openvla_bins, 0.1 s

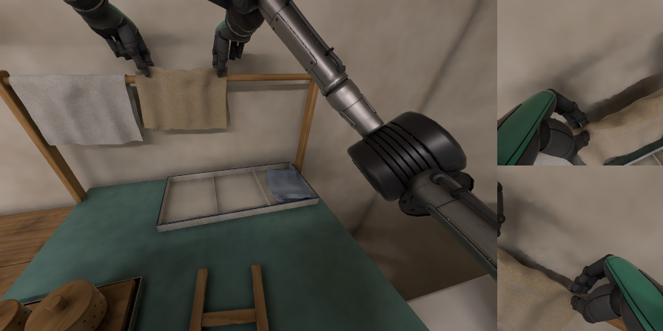R -77 -253 474, -27 56 78, -20 -83 52, 2, tips 16 41 123, 24 57 125, 6 59 125, -10 42 57, -22 41 52. L -256 -238 442, 15 69 70, 23 67 -71, 2, tips 16 -39 123, 23 -55 125, 6 -57 125, -10 -42 57, -22 -41 52. Base. Head -6 26. Camera 425, 1 -84 -54

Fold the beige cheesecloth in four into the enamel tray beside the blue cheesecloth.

128 128 128 128 128 128 0 128 128 128 128 128 128 128 128 128 128 128 128 128 128 128 128 127 127 128 128 128 0 128 128 128 128 128 128 128 128 128 128 128 128 128 128 128 128 128 128 128 128
